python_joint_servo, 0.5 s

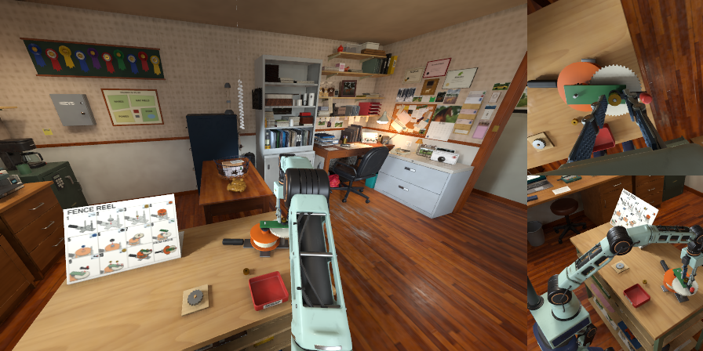R joints 26 48 2 56 -2 76 165, 605 -274 169, 0 0 -100, -17 -98 0, 38. Torso joints 329. Camera 5 97 682, 84 -37 -39, -40 -92 0
arm.servo_j([0.462, 0.833, 0.036, 0.985, -0.028, 1.325, 2.884])
arm.gripper.move(0.038)
torso.move(0.329)

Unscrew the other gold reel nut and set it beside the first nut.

arm.servo_j([0.462, 0.832, 0.037, 0.987, -0.030, 1.324, 2.879])
arm.gripper.move(0.014)
